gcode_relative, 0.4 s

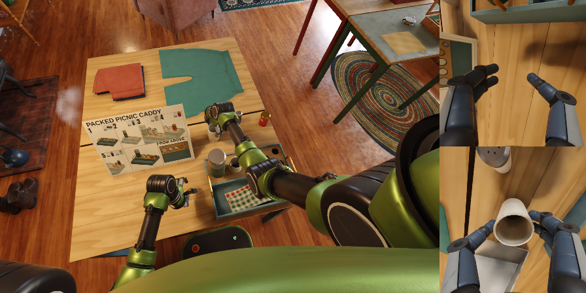R 648 -117 858, 0 0 -100, -90 -43 0, 51, tips 0 -34 145, 12 33 146, -12 35 147. L 369 76 858, 45 -22 -87, -89 -4 -45, 48, tips 0 33 146, 12 -31 147, -12 -32 147. Base. Camera 96 -15 1743, 45 -11 -89, -23 -97 0

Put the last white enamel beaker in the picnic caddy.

T1 G91 G1 X-0.2 Y0.2 Z44.0 A0.0 B0.0 C0.0 S36.3
